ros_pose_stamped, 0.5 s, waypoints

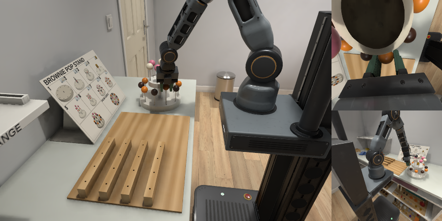R 427 -148 129, 10 -28 -96, -97 -23 -3, 32. Base. Camera 295 760 539, 13 -85 -50, -99 -14 -1
pose: {position: {x: 0.4266, y: -0.1479, z: 0.1290}, orientation: {x: 0.773, y: -0.617, z: 0.127, w: 0.079}}
gripper: {position: 0.0324}
base: {forward: 0.0000, left: 0.0000, turn_left: 0.000}

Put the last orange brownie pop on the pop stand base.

pose: {position: {x: 0.4254, y: -0.1470, z: 0.1159}, orientation: {x: 0.773, y: -0.617, z: 0.127, w: 0.079}}
gripper: {position: 0.0282}
